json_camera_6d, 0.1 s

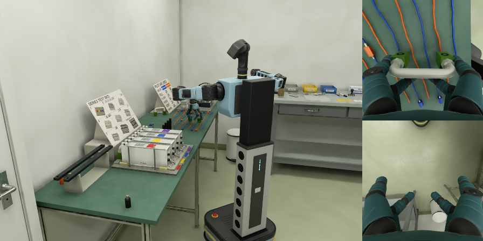R 636 -195 2473, -2 98 21, -94 -9 34, 112, tips 19 -74 128, 19 73 128, -19 25 130, -19 -25 130. L 105 -20 2312, 6 93 37, 85 15 -51, 107, tips 19 61 131, 19 -62 131, -19 -17 128, -19 16 127. Base. Camera 725, -1 -95 -30
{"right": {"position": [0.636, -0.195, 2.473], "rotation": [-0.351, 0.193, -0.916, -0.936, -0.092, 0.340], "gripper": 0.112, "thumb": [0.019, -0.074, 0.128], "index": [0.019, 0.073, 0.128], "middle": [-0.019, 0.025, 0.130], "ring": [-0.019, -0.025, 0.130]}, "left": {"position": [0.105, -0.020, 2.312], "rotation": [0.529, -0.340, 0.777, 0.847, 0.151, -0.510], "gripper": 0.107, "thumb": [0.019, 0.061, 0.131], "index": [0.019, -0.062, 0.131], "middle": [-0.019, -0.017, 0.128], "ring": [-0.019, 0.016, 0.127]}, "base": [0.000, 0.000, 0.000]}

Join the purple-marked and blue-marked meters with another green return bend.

{"right": {"position": [0.636, -0.195, 2.473], "rotation": [-0.351, 0.195, -0.916, -0.936, -0.091, 0.340], "gripper": 0.112, "thumb": [0.019, -0.073, 0.128], "index": [0.019, 0.073, 0.128], "middle": [-0.019, 0.025, 0.130], "ring": [-0.019, -0.025, 0.130]}, "left": {"position": [0.067, -0.035, 2.261], "rotation": [0.623, -0.320, 0.714, 0.780, 0.179, -0.600], "gripper": 0.092, "thumb": [0.019, 0.046, 0.134], "index": [0.019, -0.036, 0.134], "middle": [-0.019, -0.016, 0.127], "ring": [-0.019, 0.015, 0.127]}, "base": [0.000, 0.000, 0.000]}
